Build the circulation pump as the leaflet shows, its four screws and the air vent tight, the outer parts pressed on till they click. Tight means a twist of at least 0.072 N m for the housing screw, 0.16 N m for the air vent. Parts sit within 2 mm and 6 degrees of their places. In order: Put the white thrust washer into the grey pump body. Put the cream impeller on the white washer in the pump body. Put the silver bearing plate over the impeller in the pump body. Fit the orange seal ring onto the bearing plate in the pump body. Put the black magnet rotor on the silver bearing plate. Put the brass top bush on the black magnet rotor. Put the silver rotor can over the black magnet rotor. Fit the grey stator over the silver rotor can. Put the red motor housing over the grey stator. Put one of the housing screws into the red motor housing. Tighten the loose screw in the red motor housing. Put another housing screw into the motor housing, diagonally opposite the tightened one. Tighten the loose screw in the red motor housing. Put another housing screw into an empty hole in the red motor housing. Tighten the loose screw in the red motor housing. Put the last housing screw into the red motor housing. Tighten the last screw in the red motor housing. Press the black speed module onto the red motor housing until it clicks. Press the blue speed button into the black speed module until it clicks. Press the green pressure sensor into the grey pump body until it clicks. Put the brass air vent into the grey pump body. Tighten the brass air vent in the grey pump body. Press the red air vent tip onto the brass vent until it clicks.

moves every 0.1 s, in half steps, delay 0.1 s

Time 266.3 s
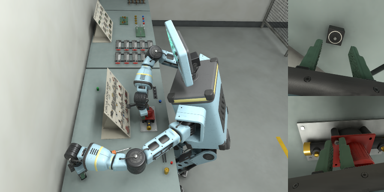C544 R511791500511599513460492592013e523704561 L426793400500600500562500421050e502736387

R498500501487388485500
R500502500487388485500e495524510
R500502500487388485500
R500500500488388486500
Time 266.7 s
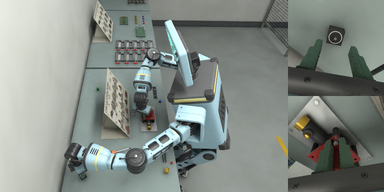C544 R511791500512598513405507530013e521710564 L425793400500600500562500421050e502735387

R500500500487388485500
R500500500487388485500e497520505
R500500500487388485500
R500500500487388485500
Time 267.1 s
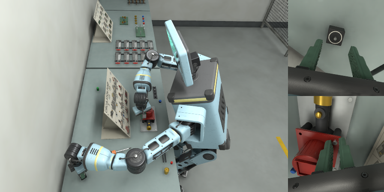C544 R511791500511598513417517447013e520715566 L426793400500600500562500421050e502736387

R500502500487388485500
R500502500487388485500e498514501
R500500500487388485500
R500498500487388485500
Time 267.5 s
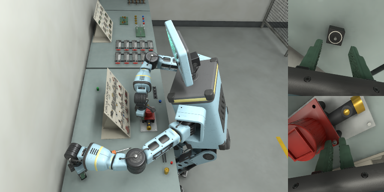C544 R511792500511598513488515402013e520720567 L425793400500600500562500421050e502736387

R500500500487388485500
R501500502487388485500e500510503
R501500502487388485500
R503500503488390486500
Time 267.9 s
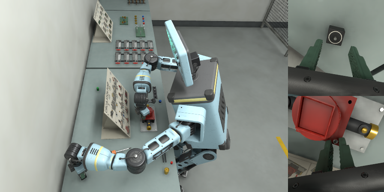C544 R511791500512598513567502426013e520723568 L426793400500600500562500421050e502735387

R503502503491422489500
R501500502496468495500
R500500500
hold
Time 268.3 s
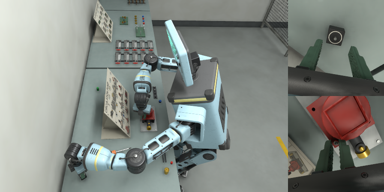C544 R512791501511598513596492474013e520725569 L426793400500600500562500421050e502735387

hold
R500504500497500503500
R500510500495500504487
R500510500495500504500
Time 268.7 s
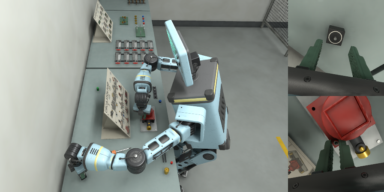C544 R512792501510599512596493474013e520725569 L426793400500600500562500421050e502735387

hold
R500502500
hold
hold
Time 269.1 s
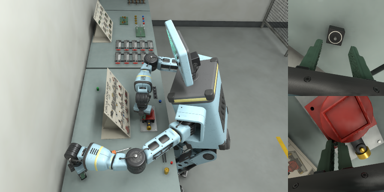C544 R512793501509599510596494474008e520726570 L426793400500600500562500421050e502735387

R500500500500502500500
R500500500503534503500
R500500500508580509500e500488497
R500500500510606512500
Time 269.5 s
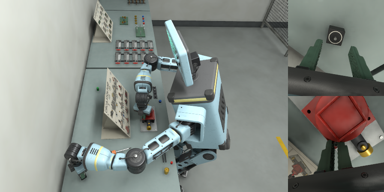C544 R512793501509599510590496456008e520726571 L425793400500600500562500421050e502735387

R500500500510612512500
R500500500510614512500
R500500500510614512500e500484497
R500500500510614512500
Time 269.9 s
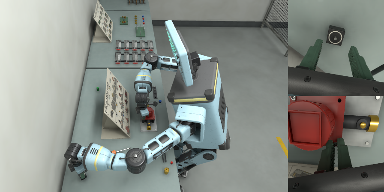C544 R512793501509599510536506407008e520723570 L425793400500600500562500421050e502735387

R500500500512612511500
R500500500512612511500
R500500497512614514500
R500500497512614514500e501480489
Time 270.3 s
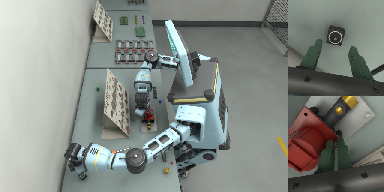C544 R512793501509599510443514419007e520721570 L426793400500600500562500421050e502735387

R500500497510612512500
R500500497510612512500
R500500497510612512500
R500500497509614513500e503476495
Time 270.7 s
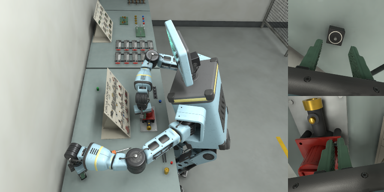C544 R512793501509599511401510492007e520717568 L426793400500600500562500421050e502736387

R500500497509614513500
R499500498510612512500
R497500497510612512500
R497500497512614514500
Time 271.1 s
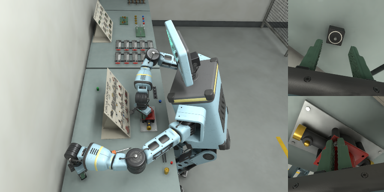C544 R512793501510599511429499571008e521712567 L426793400500600500562500421050e502736387

R497500497510612515500e505472485
R497498497506578510500
R499498498504534505510
R499494498503508500505
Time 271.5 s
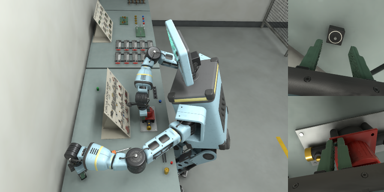C544 R512793501510599510489491599007e522708565 L426792400500600500562500422050e502735387

R499488498505498496500
R499490498501464492500
R497496497494420490500
R497502497488396486500
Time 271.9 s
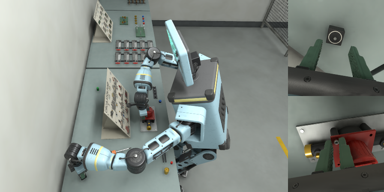C544 R512792500511599513480490597012e522708564 L426793399500600500562500421050e502735387

R499502498487390485500
R498500501487390485500
R498500501488390486500e497518505
R500500500488390486500
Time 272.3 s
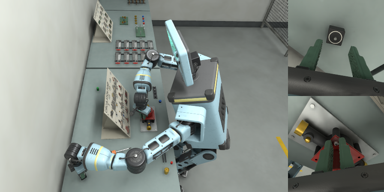C544 R511792500512598513410505543012e521714565 L425793400500600500562500421050e502735387

R502500499487388485500
R500500500487388485500e499512508
R500502503487390485500
R500500500487390485500
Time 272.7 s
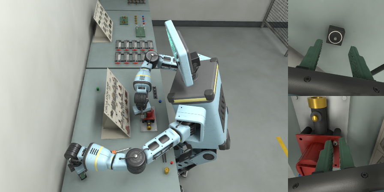C544 R511792500511599513409515461012e520718567 L425792400500600500562500421050e502736387

R502500499487390485500
R500500500487390485500
R500500500487390485500
R498500501488390486500e500508503
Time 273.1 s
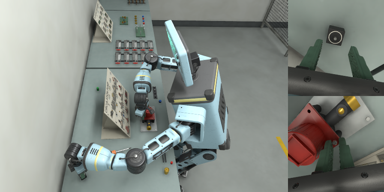C544 R512792500512598513471516405012e520722568 L426793400500600500562500421050e502736387

R500500500488390486500
R500500500487390485500
R500502500487388485500
R501502502487390485500
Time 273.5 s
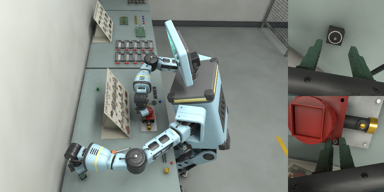C544 R511792500511599513553505415012e520725568 L426793400500600500562500421050e502736387

R504500502487392485500e500504503
R503498503492422491500
R501500502497468497500
R500500500
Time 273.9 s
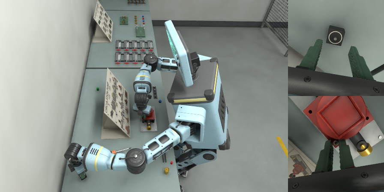C544 R512792501511599513594494466012e520726569 L426793400500600500562500421050e502736387

hold
R500500500500500500500
R500504500498500501500
R500510500495500504487
R500510500495500504500
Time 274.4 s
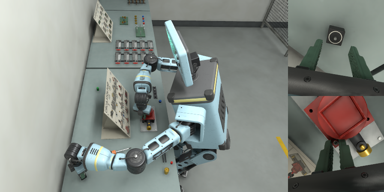C544 R512792501511599513594494466012e520726569 L426793400500600500562500421050e502736387

hold
hold
R500502500500502500500
R500504500503534503500
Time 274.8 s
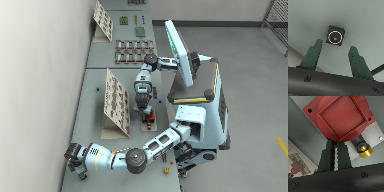C544 R512793501509599511594495467007e520727570 L426793400500600500562500421050e502736387

R500504500507580508500
R500504500509604511500
R500504500510612512500
R500504500512612514500
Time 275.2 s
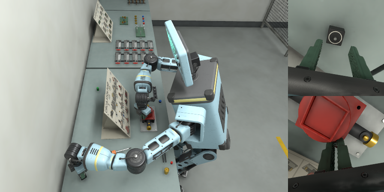C544 R512793501509599510567501426007e520726571 L426793400500600500562500421050e502736387

R500504500510612512500
R500504500510612512500e500486494
R500504500512612511500
R502504499512612511500
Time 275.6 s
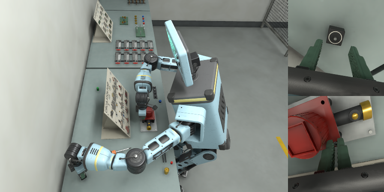C544 R512793501509599510489511401007e520724570 L426792400500600500562500421050e502736387

R502504499510614512500
R502504499510612512500
R500504497510612512500
R500504497510612512500
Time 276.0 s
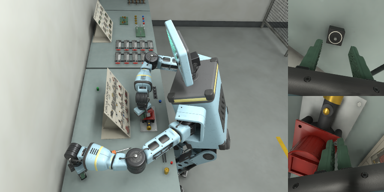C544 R512793501509599511418513445007e520722570 L426793400500600500562500421050e502735387

R500504497510612512500e502482499
R500504497508612512500
R500504497509612513500
R499504498510614512500
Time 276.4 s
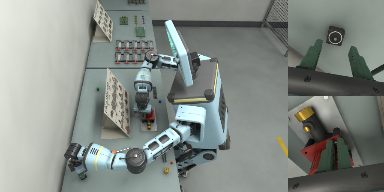C544 R512793501509599511403506525007e520719569 L426793400500600500562500421050e502736387

R499502498510614512500
R497502497510612512500e502478490
R497502497510610512500
R499502498508578509500
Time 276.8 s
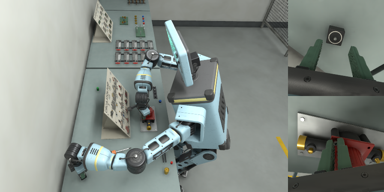C544 R512793501510599510446496584007e521715568 L426793400500600500562500421050e502736387

R499502498504534505510
R499498498504508499505
R499492498506500498500
R499492498502466493500
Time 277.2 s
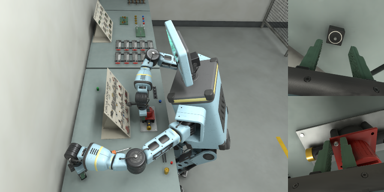C544 R512793501510599511490490599015e521713567 L426793400500600500562500421050e502736387

R497496497492422488500
R497500497488396486500
R499500498488390486500
R500500500487390485500
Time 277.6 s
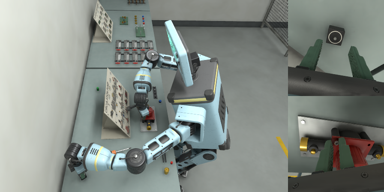C544 R511792500511599513443496582012e520716566 L426793400500600500562500421050e502736387

R500500500487390485500e499514508
R501502502487390485500
R500500500487390485500
R500500500487388485500
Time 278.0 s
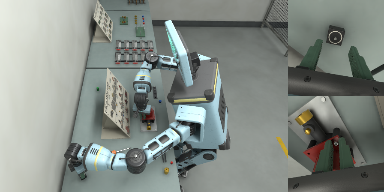C544 R512792500511598513401510512012e520720567 L426792400500600500562500421050e502736387

R500500500488390486500
R498502501488390486500e500508503
R500500500487390485500
R500500500487390485500
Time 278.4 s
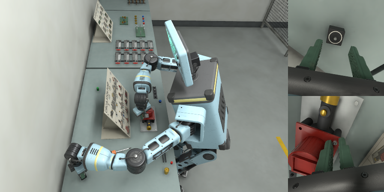C544 R511792500511598514427517434012e520723568 L426793400500600500562500421050e502736387

R500500500487390485500
R500500500487390485500
R500500500487390485500
R500500500487388485500e500504500
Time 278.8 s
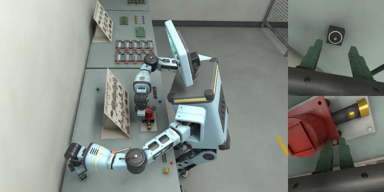C544 R511792500511599513493514401012e520726569 L426793400500600500562500421050e502736387

R500502500487390485500
R501502502488390486500
R503500503488392486500
R503500503491422489500
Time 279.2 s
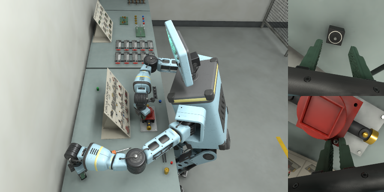C544 R511792500511599513577500436012e520728569 L426793400500600500562500421050e502736387

R501500502496468495500
hold
hold
R500506500497500503500
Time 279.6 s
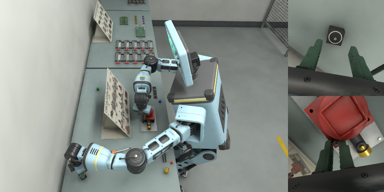C544 R512792501511599513594494467012e520729570 L426793400500600500562500421050e502736387

R502510499494500505488
R500508500494500505500
hold
R500504500
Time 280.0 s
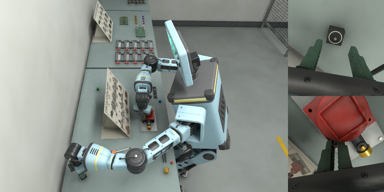C544 R512793501508599510594495467008e520729571 L426792400500600500562500421050e502736387

R500504500501508502500
R500504500504548505500
R500504500508590509500
R500504500511608509500e500492497
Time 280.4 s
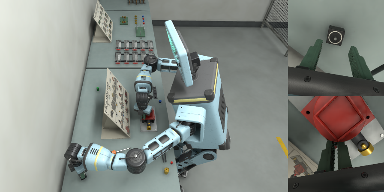C544 R512793500508599509592496461007e520729572 L426793400500600500562500421050e502736387

R500504500511612509500
R500504500510614512500
R500504500510612512500
R500504500510612512500
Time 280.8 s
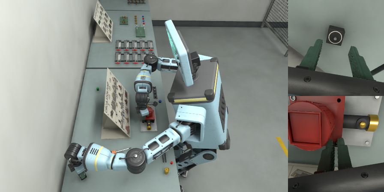C544 R512793501508599510524507403008e520728571 L426793400500600500562500421050e502735387

R500504500509612511500
R502504499509612511500
R502504499512612511500e499488496
R500504497512612511500
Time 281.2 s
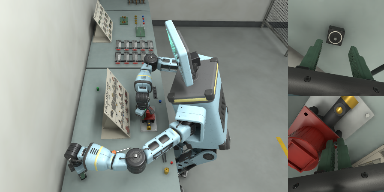C544 R512793501508599509443512419007e520727572 L426793400500600500562500421050e502735387

R500504497509612511500
R500504497508612512500
R500504497509612511500
R500504497509614511500
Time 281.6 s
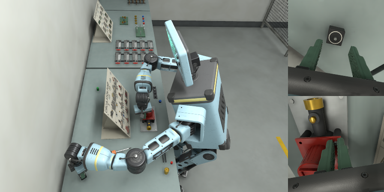C544 R512793501508599510401509489007e520725571 L426792400500600500562500421050e502736387

R499504498510614512500
R499502498509612513500e500484494
R499502498509612513500
R499502498509612511500
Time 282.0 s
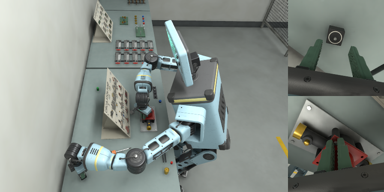C544 R512793501509599510427499568007e520723570 L426793400500600500562500421050e502736387

R499502498509604511500
R499502498507566508500
R499502498503524503510
R499496498505504496505
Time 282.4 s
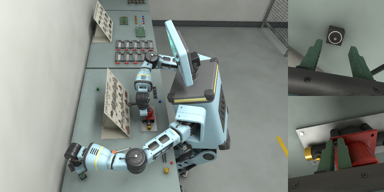C544 R512793501508599510488492599007e520721570 L426793400500600500562500421050e502736387

R499492498508492493500
R497492497501454492500
R497498497491412487500
R499500498487394485500
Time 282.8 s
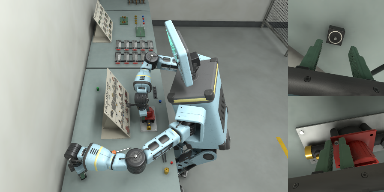C544 R512792500511598513474490596012e520721568 L425793400500600500562500421050e502736387

R498500501488390486500
R500500500488388486500e500506500
R502500499487388485500
R500500500487390485500
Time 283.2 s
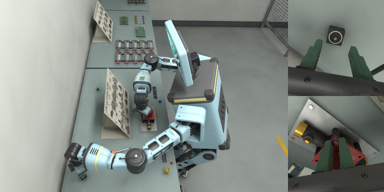C544 R511792500511598514411504546012e520724568 L425793400500600500562500421050e502735387

R498502501487390485500
R500502500487390485500
R500500500487390485500
R500500500487390485500
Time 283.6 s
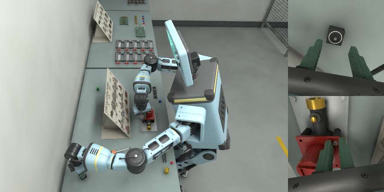C544 R511792500511598513408515464012e520727568 L426793400500600500562500421050e502735387

R500500500487390485500
R500500500487390485500
R500500500487388485500e500500500
R500500500487388485500
